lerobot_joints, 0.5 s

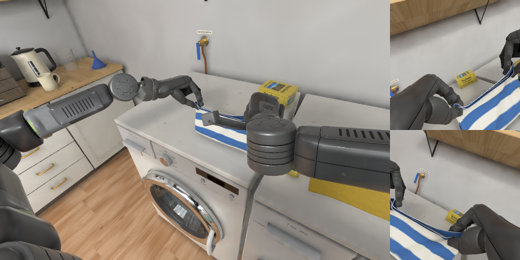R joints 113 0 -100 98 -152 70 -68, 541 198 123, 46 38 -80, 84 12 54, 0, tips 14 39 125, 24 50 126, 7 51 126, -10 43 56, -22 42 51. L joints 110 88 -96 106 114 -26 -8, 541 365 123, 41 -40 -82, -83 21 -51, 0, tips 15 -39 126, 23 -50 125, 8 -50 127, -10 -43 56, -22 -42 51. Torso joints 183. Head 36 32. Camera 148 57 426, 59 50 -63, 58 -81 -9
{"right_j1.pos": 113.0, "right_j2.pos": -0.3, "right_j3.pos": -100.1, "right_j4.pos": 97.8, "right_j5.pos": -152.0, "right_j6.pos": 70.0, "right_j7.pos": -67.9, "right_grip.pos": 0, "right_thumb_x.pos": 14.4, "right_thumb_y.pos": 38.9, "right_thumb_z.pos": 125.5, "right_index_x.pos": 23.7, "right_index_y.pos": 50.0, "right_index_z.pos": 125.6, "right_middle_x.pos": 7.2, "right_middle_y.pos": 50.7, "right_middle_z.pos": 126.1, "right_ring_x.pos": -10.2, "right_ring_y.pos": 43.1, "right_ring_z.pos": 56.0, "right_little_x.pos": -21.9, "right_little_y.pos": 41.5, "right_little_z.pos": 50.5, "left_j1.pos": 109.8, "left_j2.pos": 88.2, "left_j3.pos": -96.3, "left_j4.pos": 106.2, "left_j5.pos": 113.8, "left_j6.pos": -26.2, "left_j7.pos": -8.4, "left_grip.pos": 0, "left_thumb_x.pos": 14.8, "left_thumb_y.pos": -38.7, "left_thumb_z.pos": 125.6, "left_index_x.pos": 23.2, "left_index_y.pos": -50.4, "left_index_z.pos": 125.4, "left_middle_x.pos": 8.4, "left_middle_y.pos": -49.5, "left_middle_z.pos": 126.9, "left_ring_x.pos": -9.9, "left_ring_y.pos": -43.1, "left_ring_z.pos": 55.9, "left_little_x.pos": -21.7, "left_little_y.pos": -41.5, "left_little_z.pos": 51.2, "t1.pos": 183.0, "pan.pos": 36.3, "tilt.pos": 31.7}

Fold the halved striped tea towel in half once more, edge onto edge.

{"right_j1.pos": 102.2, "right_j2.pos": -3.8, "right_j3.pos": -100.4, "right_j4.pos": 106.9, "right_j5.pos": -164.0, "right_j6.pos": 86.3, "right_j7.pos": -66.3, "right_grip.pos": 0, "right_thumb_x.pos": 16.7, "right_thumb_y.pos": 60.9, "right_thumb_z.pos": 116.9, "right_index_x.pos": 20.7, "right_index_y.pos": 39.8, "right_index_z.pos": 121.9, "right_middle_x.pos": 5.5, "right_middle_y.pos": 41.3, "right_middle_z.pos": 121.2, "right_ring_x.pos": -10.4, "right_ring_y.pos": 43.3, "right_ring_z.pos": 55.9, "right_little_x.pos": -21.5, "right_little_y.pos": 41.5, "right_little_z.pos": 50.4, "left_j1.pos": 107.9, "left_j2.pos": 99.7, "left_j3.pos": -105.1, "left_j4.pos": 116.3, "left_j5.pos": 129.3, "left_j6.pos": -17.4, "left_j7.pos": -33.4, "left_grip.pos": 0, "left_thumb_x.pos": 16.7, "left_thumb_y.pos": -61.6, "left_thumb_z.pos": 116.9, "left_index_x.pos": 21.7, "left_index_y.pos": -42.0, "left_index_z.pos": 121.5, "left_middle_x.pos": 5.0, "left_middle_y.pos": -38.1, "left_middle_z.pos": 119.8, "left_ring_x.pos": -10.1, "left_ring_y.pos": -42.8, "left_ring_z.pos": 55.8, "left_little_x.pos": -21.3, "left_little_y.pos": -41.4, "left_little_z.pos": 51.6, "t1.pos": 182.3, "pan.pos": 36.2, "tilt.pos": 31.7}
